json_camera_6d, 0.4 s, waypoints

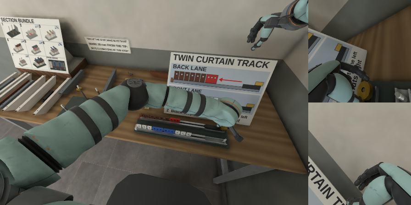R 341 -206 422, 4 45 89, 10 -89 44, 26, tips 13 20 105, 18 58 106, 4 59 105. L 311 106 544, 2 63 78, -83 44 -34, 10, tips -4 -23 105, 29 -54 106, 6 -37 59. Base. Head 12 46. Camera 549, -2 -62 -78
{"right": {"position": [0.341, -0.206, 0.422], "rotation": [-0.994, -0.067, 0.082, 0.097, -0.891, 0.443], "gripper": 0.026, "thumb": [0.013, 0.020, 0.105], "index": [0.018, 0.058, 0.106], "middle": [0.004, 0.059, 0.105]}, "left": {"position": [0.311, 0.106, 0.544], "rotation": [0.554, 0.642, -0.530, -0.832, 0.440, -0.337], "gripper": 0.010, "thumb": [-0.004, -0.023, 0.105], "index": [0.029, -0.054, 0.106], "middle": [0.006, -0.037, 0.059]}, "base": [0.000, 0.000, 0.000], "head": [0.201, 0.800]}

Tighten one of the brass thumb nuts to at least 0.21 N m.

{"right": {"position": [0.341, -0.206, 0.422], "rotation": [-0.994, -0.067, 0.083, 0.096, -0.892, 0.442], "gripper": 0.026, "thumb": [0.013, 0.020, 0.105], "index": [0.018, 0.058, 0.106], "middle": [0.004, 0.059, 0.105]}, "left": {"position": [0.311, 0.106, 0.543], "rotation": [0.554, 0.642, -0.530, -0.832, 0.440, -0.336], "gripper": 0.022, "thumb": [0.014, -0.016, 0.104], "index": [0.011, -0.061, 0.105], "middle": [0.006, -0.037, 0.059]}, "base": [0.000, 0.000, 0.000], "head": [0.204, 0.799]}
